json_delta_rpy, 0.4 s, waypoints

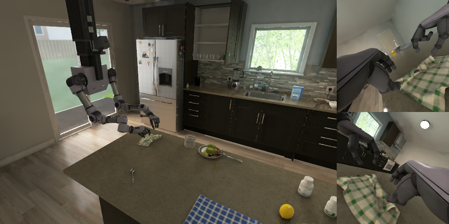R 655 -90 73, 39 41 -83, 69 47 56, 36, tips 15 21 124, 23 72 125, 5 72 125, -11 40 66, -27 38 60. L 659 62 77, 44 -35 -82, -75 36 -56, 37, tips 15 -21 124, 23 -72 125, 5 -73 125, -11 -40 66, -27 -37 59. Base. Camera 1422 -1281 852, -39 84 -37, 91 42 0

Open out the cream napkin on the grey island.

{"right": {"position": {"x": -1.5, "y": -4.0, "z": 0.8}, "rotation": {"roll": 0.4, "pitch": 0.1, "yaw": 0.8}, "grip": 0.38, "thumb": {"thumb_x": 0.1, "thumb_y": -0.2, "thumb_z": 0.0}, "index": {"index_x": 0.2, "index_y": 0.6, "index_z": 0.0}, "middle": {"middle_x": 0.0, "middle_y": -0.2, "middle_z": 0.0}, "ring": {"ring_x": -0.2, "ring_y": -0.6, "ring_z": -0.2}, "little": {"little_x": -0.3, "little_y": -0.1, "little_z": 0.1}}, "left": {"position": {"x": 0.3, "y": -0.2, "z": 0.2}, "grip": 0.39, "thumb": {"thumb_x": 0.1, "thumb_y": 0.4, "thumb_z": 0.0}, "index": {"index_x": -0.1, "index_y": 0.0, "index_z": 0.0}, "middle": {"middle_x": 0.0, "middle_y": -0.6, "middle_z": -0.1}, "ring": {"ring_x": -0.5, "ring_y": 0.3, "ring_z": 0.4}, "little": {"little_x": 0.5, "little_y": -0.1, "little_z": 0.1}}, "base": {"forward": 3.1, "left": 12.1, "turn_left": -0.6}}
